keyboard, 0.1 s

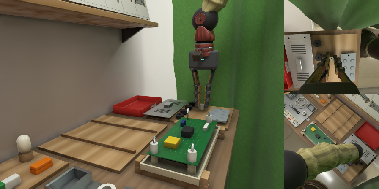R 208 193 693, 1 100 0, 88 -1 -47, 13. Camera 1056, -1 22 97, 100 3 0

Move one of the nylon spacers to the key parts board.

> f2 x2
